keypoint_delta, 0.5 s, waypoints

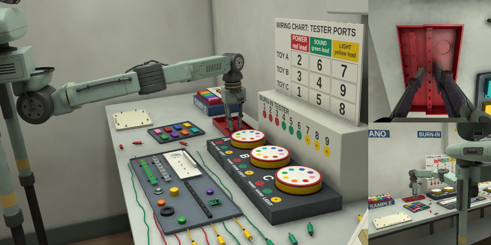R 157 496 1430, 0 100 0, -97 0 -22, 25. Base. Camera 522, -3 31 95, 100 9 0

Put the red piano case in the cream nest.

R500503500475501494524501506
